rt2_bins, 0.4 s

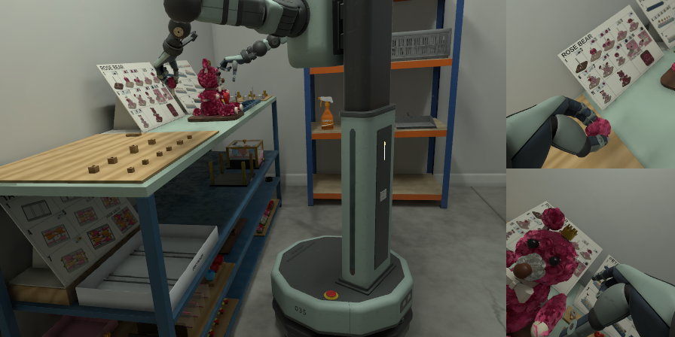R 648 -92 963, 28 41 -87, 78 43 46, 60, tips 12 -10 103, 13 89 104, 6 36 62, -8 34 55. L 461 336 971, 11 -29 -95, -91 -42 2, 17, tips 13 -23 105, 20 -52 105, 6 -52 105, -8 -36 47. Base. Camera -654 1120 1026, 66 -69 -28, -73 -68 -7

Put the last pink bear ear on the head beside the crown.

0 128 128 128 128 128 128 63 128 128 128 128 128 128 128 128 128 128 128 128 145 65 151 129 131 131 250 128 128 128 128 128 128 128 128 128 128 128 128 128 128 128
